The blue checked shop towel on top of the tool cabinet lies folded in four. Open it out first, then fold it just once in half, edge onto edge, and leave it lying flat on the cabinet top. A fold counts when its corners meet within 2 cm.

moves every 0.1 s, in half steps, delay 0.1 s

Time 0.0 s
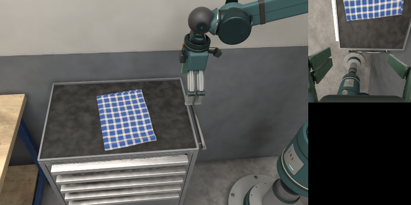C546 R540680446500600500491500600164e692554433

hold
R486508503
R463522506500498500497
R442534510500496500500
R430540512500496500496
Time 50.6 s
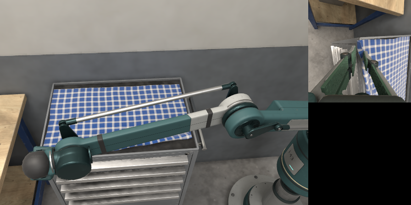C546 R403735391479583551502448586023e575662394

R503504462
R505494466
R511474474
R516452487
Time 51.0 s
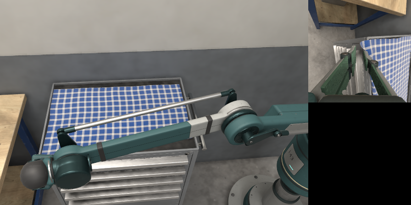C546 R404734385479583551502448586023e575665391

R520434496
R526428498
R536440504499500498500
R544458511496498497500
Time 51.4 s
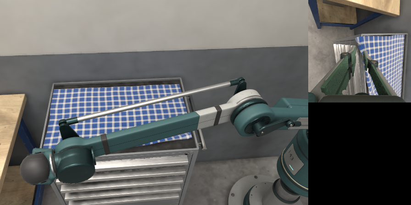C546 R410719384479584551502448586023e581647391

R549466515496498497504
R559474521494498497500
R569490527492498493500
R574500533489498492505
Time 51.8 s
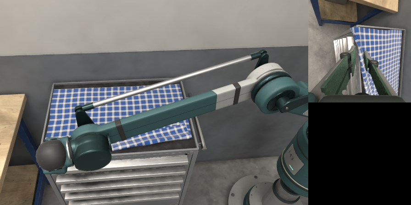C546 R423714389479586547499452588027e593622396

R580504532488498490500
R590502543487498489500
R598504545487496489500
R604504547485496490500
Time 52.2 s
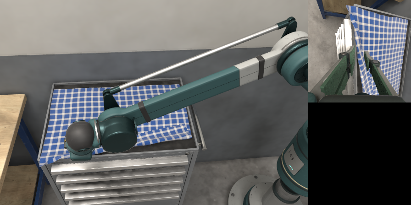C546 R443715397481590539493459591030e607600405

R608504547485496488504
R608504551486498487500
R605504549486498487500
R607504548486496487500
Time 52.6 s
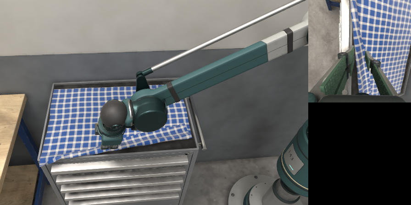C546 R467716408484594529488469594034e624583414

R606506551486496487505
R607504548486496487500
R607504550486496487500
R607504550486496487500
